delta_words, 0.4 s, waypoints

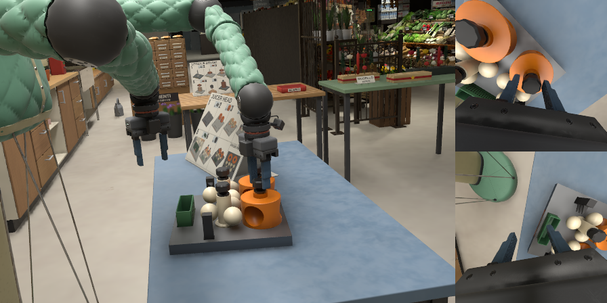R -233 338 1179, 0 100 0, 84 0 55, 62. L 52 394 1086, 0 100 0, 51 0 -86, 46. Base. Camera 1354, -2 27 96, 100 8 0

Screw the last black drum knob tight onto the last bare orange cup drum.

R right 0 tipaway 0 L down 1 ccw 2 close 15 B500500500
